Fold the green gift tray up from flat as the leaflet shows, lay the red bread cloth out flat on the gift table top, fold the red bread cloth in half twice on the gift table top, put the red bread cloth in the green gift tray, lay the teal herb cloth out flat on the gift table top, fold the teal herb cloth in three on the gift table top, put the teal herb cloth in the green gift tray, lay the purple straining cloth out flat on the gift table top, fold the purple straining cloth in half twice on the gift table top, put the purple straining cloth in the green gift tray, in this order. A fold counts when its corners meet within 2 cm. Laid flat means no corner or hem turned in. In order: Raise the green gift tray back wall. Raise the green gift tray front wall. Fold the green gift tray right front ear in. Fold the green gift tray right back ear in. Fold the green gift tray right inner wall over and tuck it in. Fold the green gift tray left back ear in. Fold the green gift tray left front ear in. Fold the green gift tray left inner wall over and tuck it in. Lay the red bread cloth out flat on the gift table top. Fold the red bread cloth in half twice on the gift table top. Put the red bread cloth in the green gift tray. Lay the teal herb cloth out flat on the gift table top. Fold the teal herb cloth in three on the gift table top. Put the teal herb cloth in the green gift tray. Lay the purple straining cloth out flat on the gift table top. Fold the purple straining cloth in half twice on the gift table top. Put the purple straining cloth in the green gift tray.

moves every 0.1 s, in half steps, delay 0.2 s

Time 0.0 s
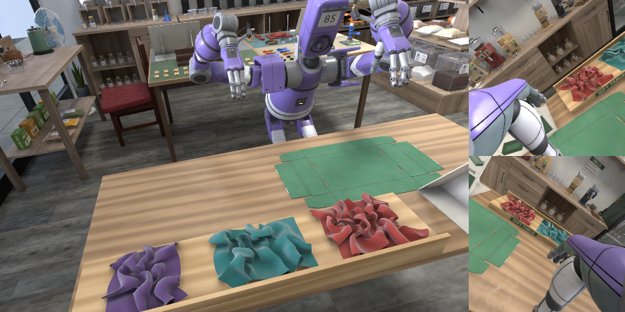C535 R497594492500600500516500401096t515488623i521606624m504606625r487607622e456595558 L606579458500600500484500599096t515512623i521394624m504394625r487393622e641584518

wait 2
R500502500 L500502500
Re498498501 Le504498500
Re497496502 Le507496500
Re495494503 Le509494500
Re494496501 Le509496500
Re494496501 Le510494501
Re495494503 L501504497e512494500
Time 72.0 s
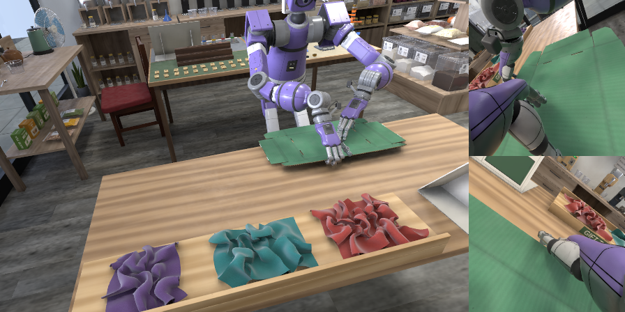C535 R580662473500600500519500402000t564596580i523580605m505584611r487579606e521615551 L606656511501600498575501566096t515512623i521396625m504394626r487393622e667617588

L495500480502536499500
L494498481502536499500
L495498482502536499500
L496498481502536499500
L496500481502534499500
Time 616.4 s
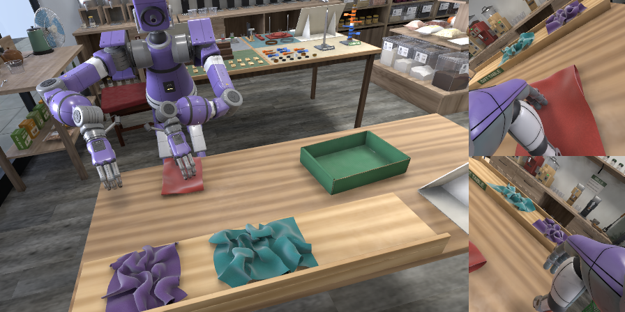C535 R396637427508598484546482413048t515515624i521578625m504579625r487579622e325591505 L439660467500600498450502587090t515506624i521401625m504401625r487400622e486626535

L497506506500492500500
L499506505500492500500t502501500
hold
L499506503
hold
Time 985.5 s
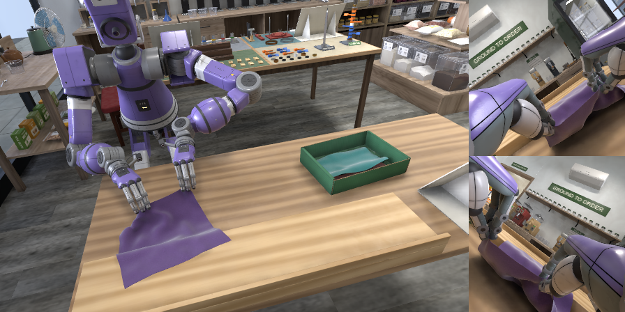C535 R423647405538576448545435439000t515540625i521554626m504552626r487553621e336649487 L451644421509581442488559580000t513460625i520451625m504452626r487453622e507599505

R492498498t500507499i500494498
R486494496500504500500t501506498i499495499m500498499
R483492494t500508498i499494498m500496498
R483492494501506502500
R480492493t500508498
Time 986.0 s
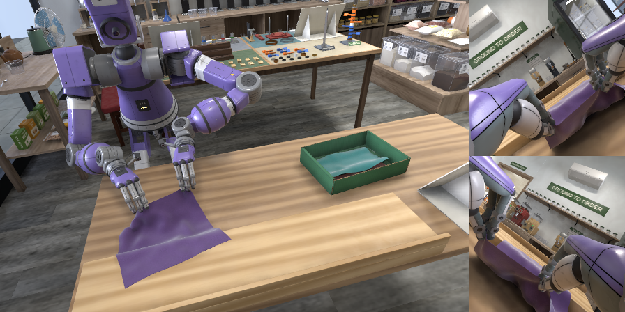C535 R421646405538576448544435438000t515540626i522553626m504550627r487547621e335649487 L451643421509581442488559580000t513460625i520451625m504453626r487453622e507599505

R480492493500506500500i499494498
R479494491500506500500
R480494493498506501500
R484496493
R490498494
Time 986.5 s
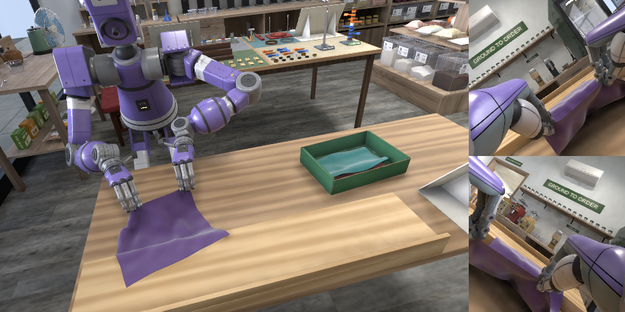C535 R417644404536577447542436436000t517538627i522552626m504548626r487547621e334649488 L450643420509581442488559580000t513460625i521449626m504453626r487453622e507599505

hold
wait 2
R504498502502502503500 L504500502500500500500
R517498509t497514496i499492497m500497499 L502498503500502500500
R523496512504500502500t498520494i498488496m500496498 L500496504
R522496515505500504500t499527491i498485494m501494497 L496492505500502500500
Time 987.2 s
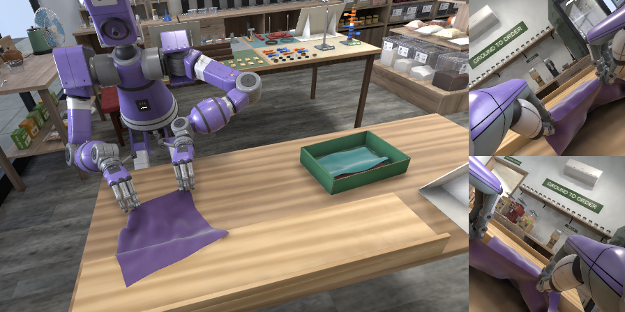C535 R417643404535577446541436435000t518538627i522552626m504547626r487547621e334649488 L450643420509581442488559580000t514460625i521449626m504453626r487453622e507599505

R506488515 L490486506500504500500
R488480516503502501500 L483480507502504499500e500486491
R477474516503504501500m500495497 L479476507
R476474514504504502500e484494493 L477476508502504499500
R477474513 L478476510503504501500
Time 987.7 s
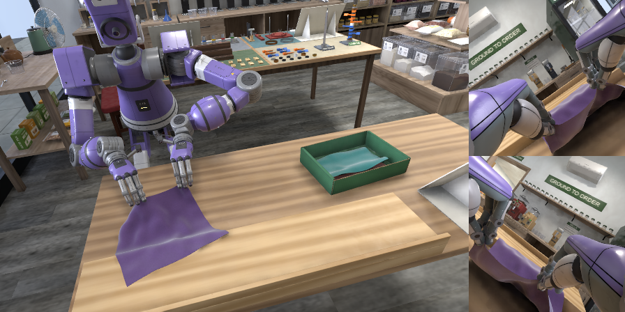C535 R419640408533579448542439433000t517540626i524551626m505546625r487547621e337650488 L448641422507581442490559580000t514460625i520450625m504453626r487453622e507598505

R478474515504502502500 L480476509
R478478517504504502500t501524491 L479480507503502501500
R477478516 L478480510
R475480517503504501500 L478480510500502500500
R475480517504504502500 L478480510500502500500
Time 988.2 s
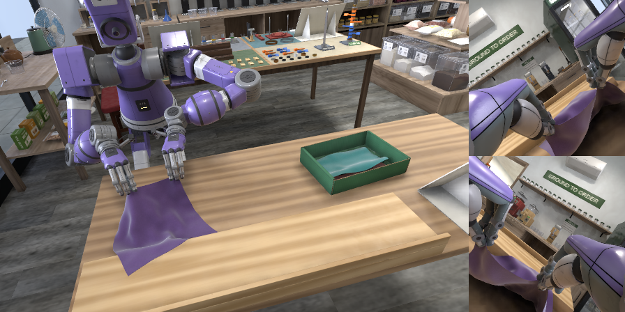C535 R413634412530581450541441430000t516541626i524550626m504547625r487547621e334649487 L442634424506582443491557582000t514460625i520450625m504453626r487453622e506596502

R476480518 L478482510502502499500
R478480517503502501500 L480482509
R485490511503502501500 L487488505
R495496503
L500500500501500502500
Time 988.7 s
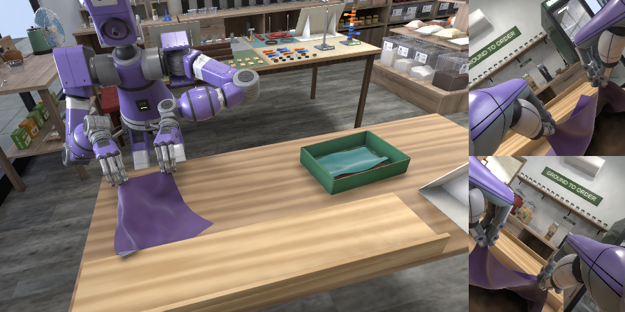C535 R406628417528582451540443428000t516541626i524550626m504547625r487547621e331648487 L437629427505583444493556582000t514460625i520450625m504453626r487453622e504595499

hold
hold
hold
hold
hold
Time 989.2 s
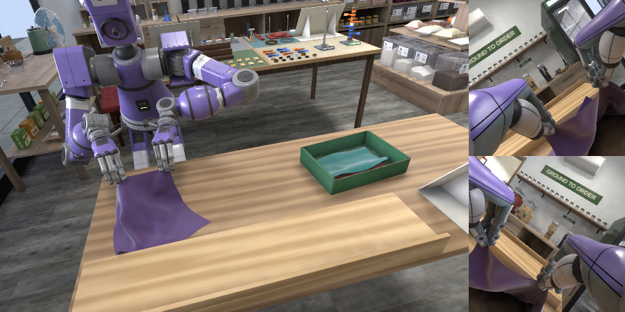C535 R406628417527583451540444427000t516541626i524550626m504547625r487547621e331648487 L436629427505583444493556583000t514460625i520450625m504453626r487453622e504595498

hold
hold
R501500497 L501500497 B499500500
R502500496 L502500496 B498499500
R503500494 L503500494e502492499 B497499500
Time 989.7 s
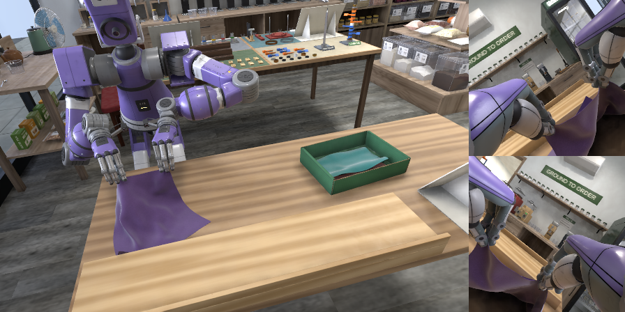C535 R406628417527583451540444427000t516541626i524550626m504547625r487547621e331648487 L436629427505583444493556583000t514460625i520450625m504453626r487453622e504595498

R502500492 L504500491 B496499500
R506500490 L505500488 B494499500
R506500487 L507500489 B493498500
R508498486 L506500487 B492498500
R507498484 L507500484 B491497500
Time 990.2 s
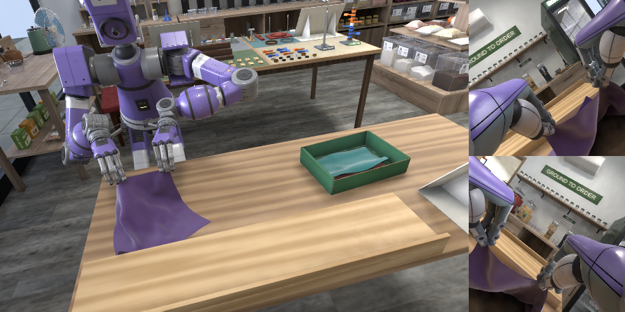C535 R406628417527583451540444427000t516541626i524550626m504547625r487547621e331648487 L436629427505583444493556583000t514460625i520450625m504453626r487453622e503593500

R510502481 L510500481 B489497501
R509500479 L509500479 B489497501
R510498478 L510500478 B488497500
R512500477 L511500475 B487497500
R513500474 L513498474e502490499 B486496500
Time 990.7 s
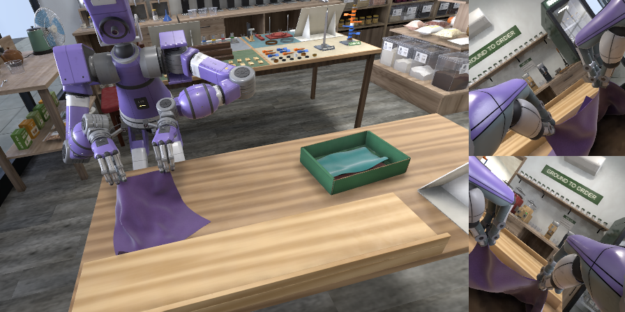C535 R406628417527583451540444427000t516541626i524550626m504547625r487547621e331647489 L436629427505583444492556583000t514460625i520450625m504453626r487453622e501593505

R513498474 L513498474e501488497 B486496500
R512500472 L512500472 B485496500
R514502471 L514502471 B485496501
R514500471 L516500472 B484496501
R514498471 L515498470 B484496500
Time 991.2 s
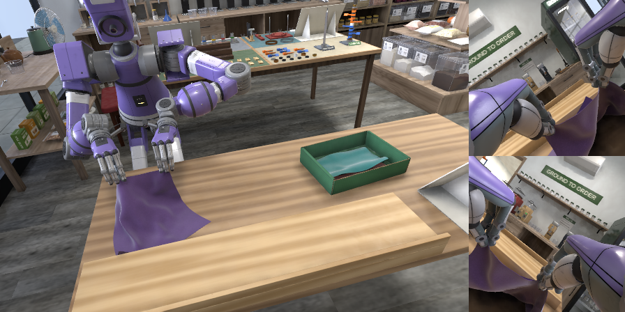C535 R406628417527583451540444427000t516541626i524550626m504547625r487547621e331644492 L436629427505583444492556583000t514460625i520450625m504453626r487453622e497591511

R515500470 L515498470500502500500 B483496500
R514500469 L514500469 B483496500
R514500471500502500500 L515500470 B484496501
R514500469 L514500469e495492491 B484495501
R514500469 L514500469e495492491 B484495500
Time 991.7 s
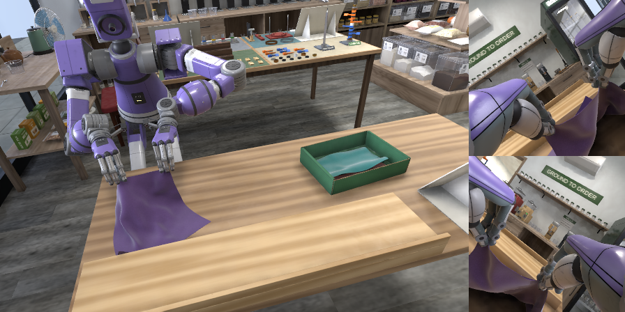C535 R406628417527583451540444427000t516541626i524550626m504547625r487547621e331642495 L436629427504583444493556583000t514460625i520450625m504453626r487453622e493591519

R513498470 L514500471e495496491 B484496500
R515500473 L515500473e495498491 B484496500
R515498473 L516500472 B485496501
R512500472 L512498472 B485496500
R512500472 L512498472 B486496500
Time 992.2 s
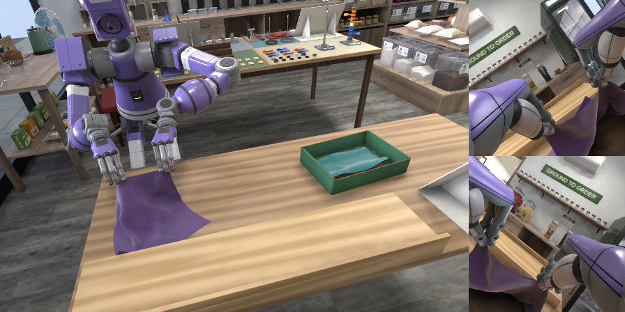C535 R406628417527583451540444427000t516541626i524550626m504547625r487547621e332639499 L436629427504583445493556583000t514460625i520450625m504453626r487453622e487590525

R512500477 L511500475 B486497500
R512500477 L512500477 B487497501
R510500478 L511500480 B488497501
R510500481 L510500481 B490497500
R508500482 L510500481 B490497500
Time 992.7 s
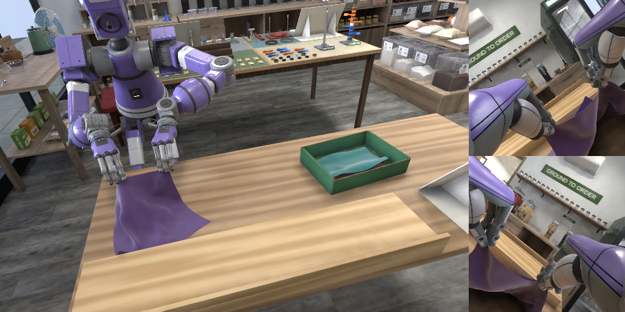C535 R406628417527583451540444427000t516541626i524550626m504547625r487547621e332635502 L436629427504583444493556583000t514460625i520450625m504453626r487453622e482590530

R507500484 L509500483 B491498500
R506500487 L506498487 B492498500
R507500489 L506500487 B494498500
R505500488 L505500488e497494495 B495498500
R504500491 L502500492e498494497 B496499500
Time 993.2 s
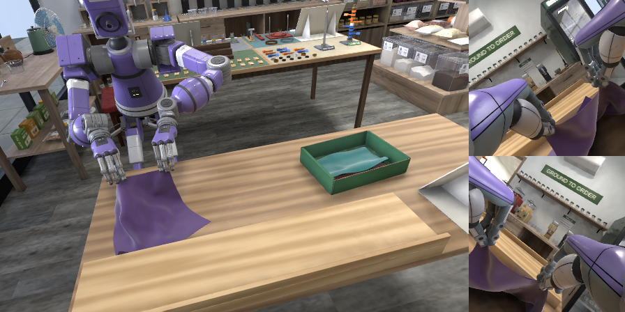C535 R405628417527583451540444427000t516541626i524550626m504547625r487547621e333633505 L436629427505583444493556583000t514460625i520450625m504453626r487453622e479590533

R501500495 L502500496e499496498 B497500500
hold
L502502499
hold
hold
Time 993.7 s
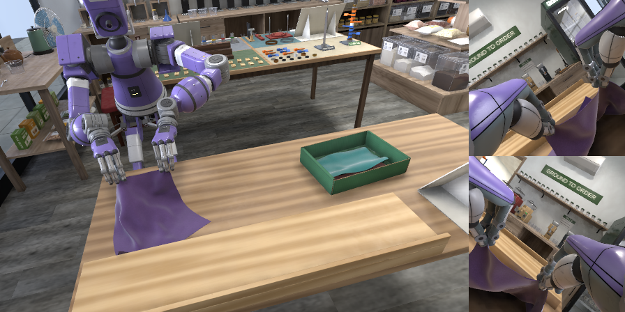C535 R405628417527583451540444427000t516541626i524550626m504547625r487547621e333632505 L436629427505583444493556583000t514460625i520450625m504453626r487453622e477589534

R500500500 L500500500
hold
hold
hold
hold
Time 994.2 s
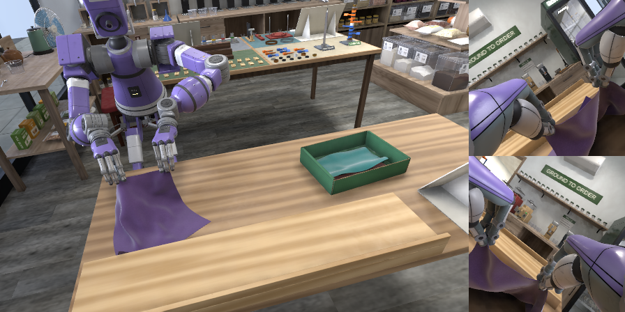C535 R405628417527583451540444427000t516541626i524550626m504547625r487547621e333632505 L436629427505583444493556583000t514460625i520450625m504453626r487453622e477589534

R480502514501502502500e473504501 L481502511503500501500
R460506527504502502500e448508502 L464502521
R451508530505502501500e445512508 L452502525504500500500
R454506529505502501500 L456504523504500500500
R460506527 L464506521504500500500
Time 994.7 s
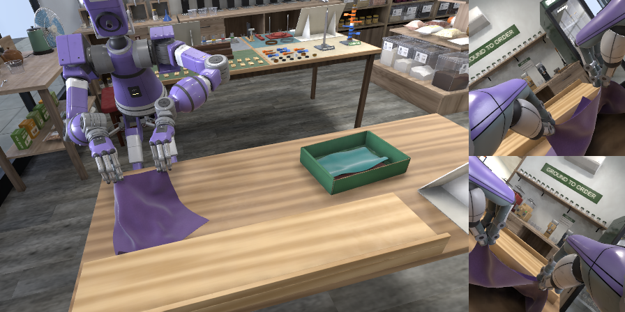C535 R401629420526584452540445426000t516541626i524550626m504547625r487547621e327632506 L432629429504584445492555583000t514460625i520450625m504453626r487453622e477589533

R466506524504502502500 L469506518504500500500
R468506521 L468506516
R470508520504502502500 L470506517503500501500
R471508521 L472506516504500500500
R472508520503502501500 L473506513504500500500
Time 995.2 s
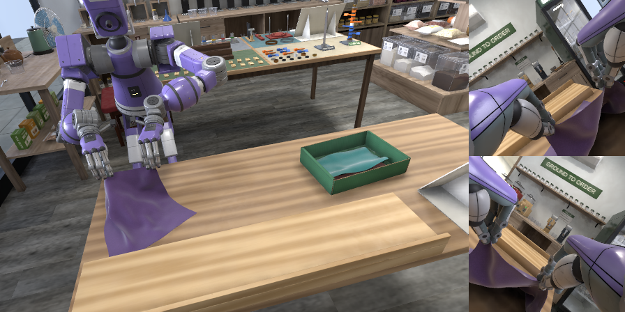C535 R391630427524586454539448424000t516541626i524550626m504547625r487547621e318636509 L422630435504585448493552585000t514460625i520450625m504453626r487453622e474590531

R482504513 L482504508
hold
hold
hold
L500500500
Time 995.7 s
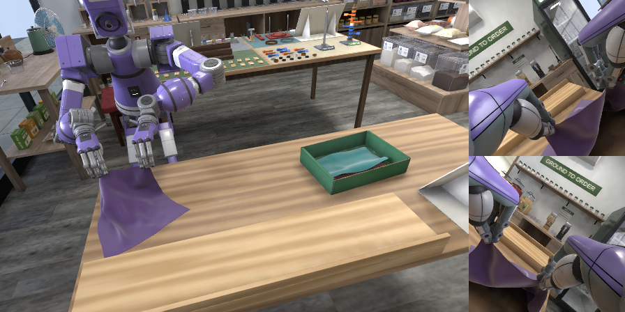C535 R385632431523586455538450423000t516542626i524550626m504547625r487547621e313638512 L417632438504587450492550586000t514460625i520450625m504453626r487453622e473591529

hold
R501502502501498502500 L501502502
R507508505501496502500 L504508511500496500500e504498502
R512514509500492500500 L509514520500492500500
R517516513500490500500 L511514524500490500500
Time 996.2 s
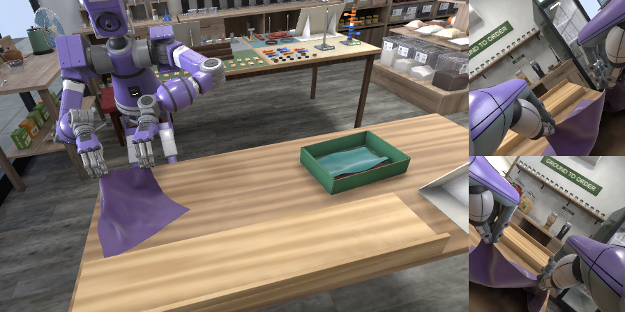C535 R385632431522587455539450423000t516542626i524550626m504547625r487547621e313638512 L417632438504587450492550586000t514460625i520450625m504453626r487453622e473591529

R517514513500492500500 L512514525500490500500
R522516518503490501500 L514514533500490500500
R526516525503488501500 L518514540503488501500
R524512526503488501500 L519512542503486501500
R525514527503488501500 L518514543503486501500
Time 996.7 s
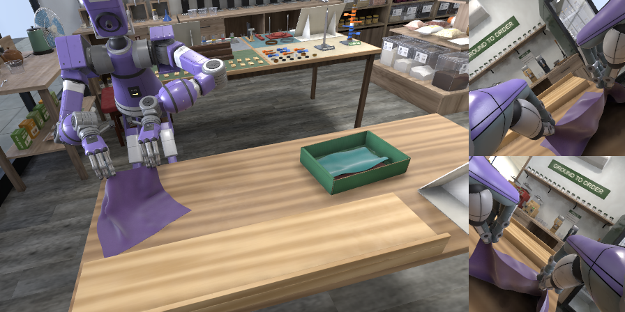C535 R390636434525587458545451426000t515542626i524550626m504547625r487547621e313639513 L420636445508587451485550585000t514460625i520450625m504453626r487453622e475593532

R525520527503488501500 L518520543503488501500e510506513
R526526529504490502500 L514526545504488500500e507506512
R524528530504490502500 L513530548505486501500
R524528530504488502500 L512530546505486501500
R520534530504490502500 L512534541505490501500
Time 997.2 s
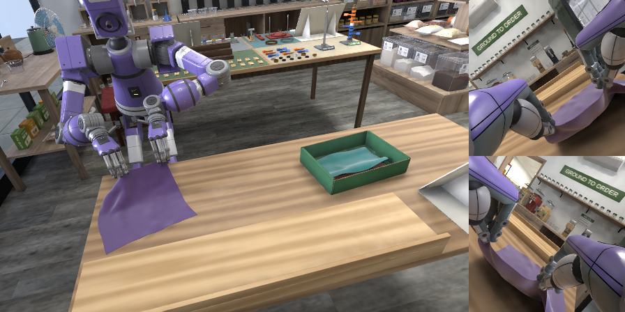C535 R397641442528589463554454430000t515542626i524550626m504547625r487547621e313640515 L425640457513588454475548584000t514460625i520450625m504453626r487453622e478595536

R517534525504492502500 L511534535505492501500
R515534526504494502500 L511538535505492501500
R514536524504494502500 L510538533504492500500e503514510
R512534521502496503500 L506536527e501512506
R509534516 L504534519503498501500
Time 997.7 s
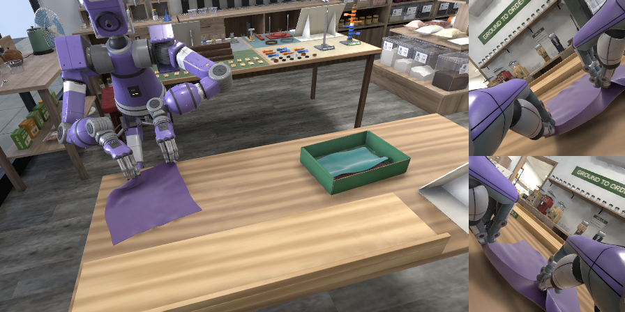C535 R402649449529590468560457433000t515542626i524550626m504547625r487547621e314642518 L428648467516590459466544583000t514460625i520450625m504453626r487453622e479601540

R507534512503498501500 L504534516504498502500
R507530512 L505528513
R502518508501498502500 L502518508
L501506502
R500502500
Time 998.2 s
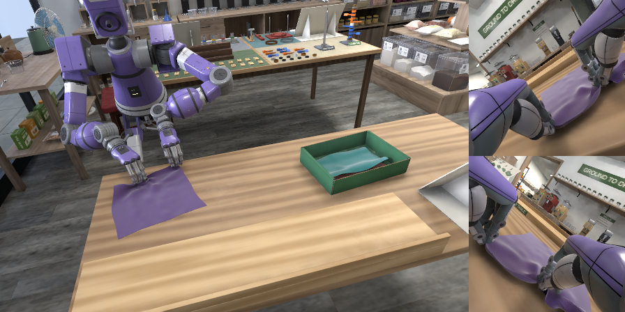C535 R405658454528591471563460434000t515542626i524550626m504547625r487547621e314645522 L430658473516591462463541583000t514460625i520450625m504453626r487453622e480604543

hold
hold
hold
R501500497500502500500t502522492i496488495m500495497
R502498496t501515495i496491497m500497498r500501500
R505498497500502500500t500502498i497501499m500505500r500507500
